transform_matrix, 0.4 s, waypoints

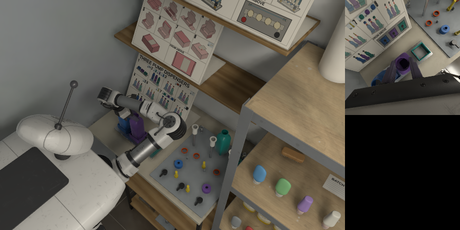R 615 206 191, 45 -23 -86, -45 -89 1, 33. Base. Camera 6 -603 1423, 46 43 -78, 67 -74 -1
matrix: 0.771 -0.449 0.452 0.615 -0.383 -0.893 -0.235 0.206 0.509 0.008 -0.861 0.191; gripper: 0.033
base: 0.000 0.000 0.000

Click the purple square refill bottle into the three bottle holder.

matrix: 0.771 -0.448 0.452 0.615 -0.383 -0.894 -0.234 0.206 0.509 0.007 -0.861 0.167; gripper: 0.000
